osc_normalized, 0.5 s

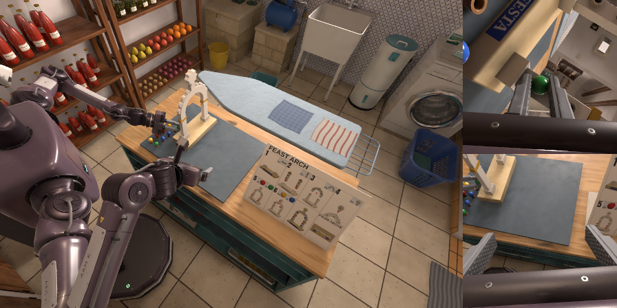R 412 -253 372, 58 41 -71, 57 -82 0, 110. L 547 149 100, 78 -54 -32, 47 16 87, 20. Base. Camera 253 -610 968, 39 44 -81, 80 -60 6

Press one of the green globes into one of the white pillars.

[0.000, 0.002, 0.000, 0.000, 0.000, 0.000, -1.00, 0.012, -0.036, 0.004, 0.043, 0.015, 0.005, 0.99, 0.000, 0.000, 0.000]
